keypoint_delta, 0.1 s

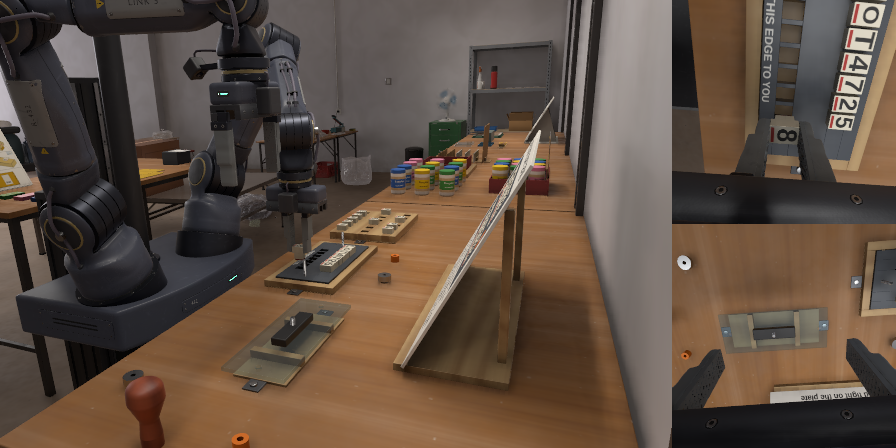R -124 106 708, 0 100 0, 37 0 93, 110. L -85 296 945, 0 100 0, 92 0 -38, 24. Base. Camera 361, -1 26 97, 100 4 0

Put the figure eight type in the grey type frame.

R500500500500500500500500500 L500500501490500504511500495 B500500500
